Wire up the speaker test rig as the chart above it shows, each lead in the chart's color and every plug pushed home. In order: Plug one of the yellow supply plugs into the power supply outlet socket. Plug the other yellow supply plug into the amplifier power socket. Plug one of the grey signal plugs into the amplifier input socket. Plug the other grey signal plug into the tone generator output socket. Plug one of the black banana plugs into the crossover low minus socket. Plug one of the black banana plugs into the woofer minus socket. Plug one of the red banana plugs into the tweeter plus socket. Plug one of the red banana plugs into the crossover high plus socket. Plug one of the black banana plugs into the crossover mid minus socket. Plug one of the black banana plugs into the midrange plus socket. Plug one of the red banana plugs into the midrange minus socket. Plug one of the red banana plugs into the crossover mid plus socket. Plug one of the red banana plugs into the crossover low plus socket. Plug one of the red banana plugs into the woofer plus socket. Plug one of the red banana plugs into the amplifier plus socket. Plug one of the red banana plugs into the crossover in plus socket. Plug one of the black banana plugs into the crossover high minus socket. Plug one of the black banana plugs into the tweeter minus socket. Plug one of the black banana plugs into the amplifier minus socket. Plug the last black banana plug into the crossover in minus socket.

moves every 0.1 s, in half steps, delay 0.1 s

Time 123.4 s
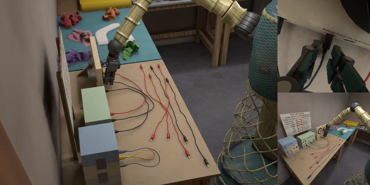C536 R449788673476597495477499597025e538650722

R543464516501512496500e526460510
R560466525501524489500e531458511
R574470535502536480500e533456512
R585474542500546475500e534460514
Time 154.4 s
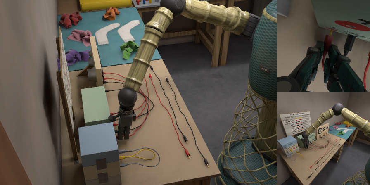C536 R476789555487599498481499598013e537654631

R496494499
R491494499497500505500
R487494498498500507500
R484494497498500507500
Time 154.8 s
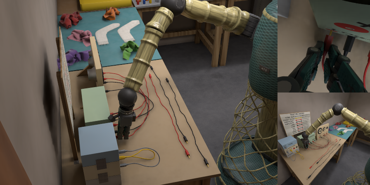C536 R475789555486599497481500598013e537654631

R484496497498500507500
R480496496499500509500e499500498
R477494495499500509500e501500497
Re503498497
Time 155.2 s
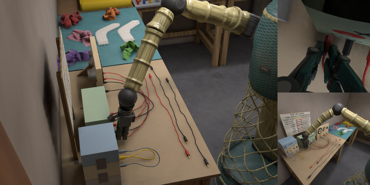C536 R473789554482598497481500598013e537654630

hold
R487494498497500505500
hold
hold
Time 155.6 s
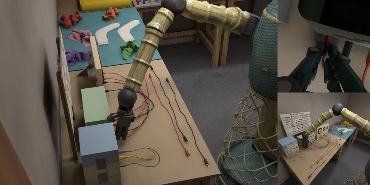C536 R473789554482598497481500598013e537654630

R493496498499500503500
R499498498500500500512
hold
R502500499
hold
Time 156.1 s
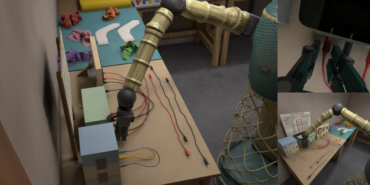C536 R472789554483598497481500598025e537654630

R503496501
R508486506
R518476517500502500515
R532466542501508496500
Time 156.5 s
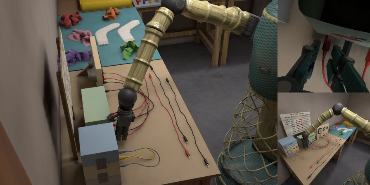C536 R473788555482598497481500598025e538653630

R543462570501516489500
R544466597501524483500
R543474614502532479500e494458594
R539480622500538481500e496460598
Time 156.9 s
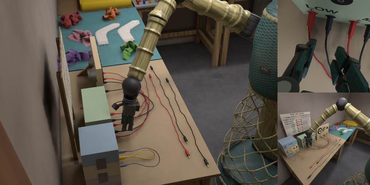C536 R481780569488599499492500600040e540641641

R533484624500542485500
R531486624501544491500
R528488627501546496500
R526488628501548497500e528452562
